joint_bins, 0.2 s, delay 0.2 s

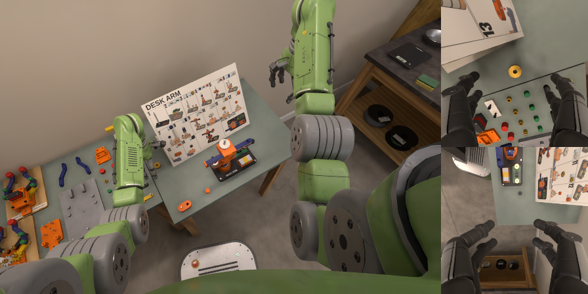R joints 14 13 80 21 119 149 85, 566 -325 339, 0 -1 -100, 94 33 0, 66, tips 19 -41 146, 18 41 147, -18 41 146, -18 -41 146. L joints 0 18 2 74 141 116 138, 536 200 56, 0 0 -100, -100 5 0, 122, tips 18 70 147, 18 -68 147, -18 -68 147, -18 68 147. Torso joints 838. Base. Camera 99 -13 867, 48 -9 -87, -19 -98 0

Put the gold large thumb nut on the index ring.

128 128 128 128 128 128 128 134 128 128 128 128 128 128 128 128 128 128 128 128 128 128 128 127 128 127 134 246 128 122 128 128 133 128 128 134 128 128 122 128 128 128 128 128
